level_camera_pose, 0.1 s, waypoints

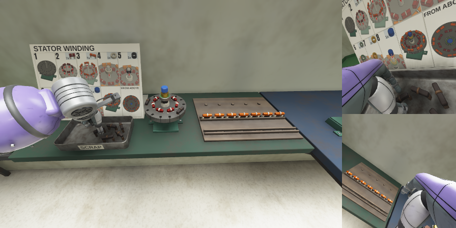R 419 68 207, 0 100 0, -4 0 100, 72, tips 15 -12 123, 15 106 124, 6 43 74, -10 40 66. L -266 357 330, 0 100 0, 65 0 -76, 12, tips 15 -27 124, 15 -66 125, 7 -42 72, -10 -41 66. Base. Head -3 41. Camera 384, 0 66 75, 100 0 0
R605517302500600500496500600072t500500500i500500500m500500500r500500500 L434589333500600500565500424012t500500500i500500500m500500500r500500500 B500500500 E500500

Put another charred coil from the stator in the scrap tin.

L434589333500600500565500424013t501501500m500499501r500499499 E496502
